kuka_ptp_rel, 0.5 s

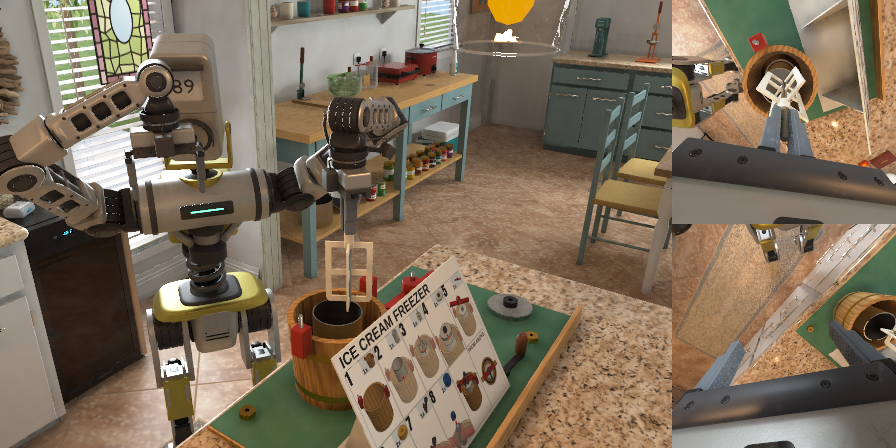R joints 132 26 -72 98 -43 115 -91, 267 -82 426, 0 0 -100, 0 100 0, 110. L joints 144 37 -119 83 -51 103 128, 428 223 373, 0 1 -100, 100 -3 0, 10. Torso joints 476. Base. Camera 1357 -123 824, -86 30 -41, 33 94 0

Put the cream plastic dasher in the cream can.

R: PTP_REL {A1 0.01, A2 0.05, A3 0.01, A4 0.05, A5 0.02, A6 -0.01, A7 0.01}
L: PTP_REL {A1 -1.03, A2 -0.38, A3 1.31, A4 3.77, A5 0.24, A6 -2.35, A7 -0.72}
L: GRIP(0.0)
